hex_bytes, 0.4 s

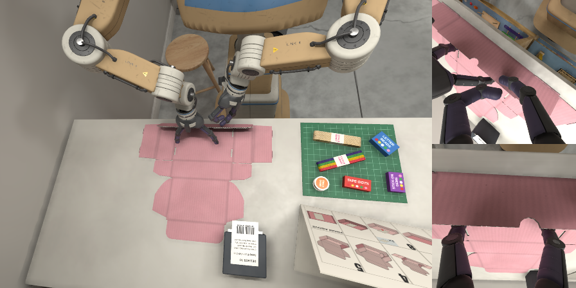R -185 757 292, -2 96 -26, 100 0 -8, 126, tips 0 -74 146, 0 74 147. L -82 715 340, -37 89 -28, 78 46 43, 0, tips 0 -2 146, 0 -11 108. Base. Camera 1573, -14 93 34, 99 15 0

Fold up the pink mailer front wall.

8008008008008008001328008008008008008008F187675D800800800FFF80081F808800800800800800800
